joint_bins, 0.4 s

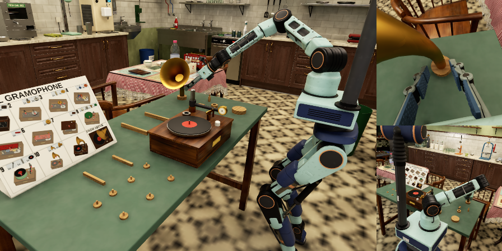R joints 46 64 51 95 -122 18 75, 747 -75 88, 71 10 -70, 14 -99 0, 46. Torso joints 350. Base. Camera -4 1244 530, 45 -79 -42, -86 -50 3

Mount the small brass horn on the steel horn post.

126 130 127 125 127 127 127 85 128 128 128 128
